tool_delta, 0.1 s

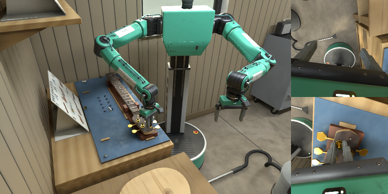R 8 750 925, 0 100 0, -67 0 -74, 16. L 392 636 821, 0 100 0, -100 0 0, 110. Base. Camera 833, -1 52 85, 100 2 0

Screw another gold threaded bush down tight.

R501501500500501558484 L500500500500500500500 B500500500
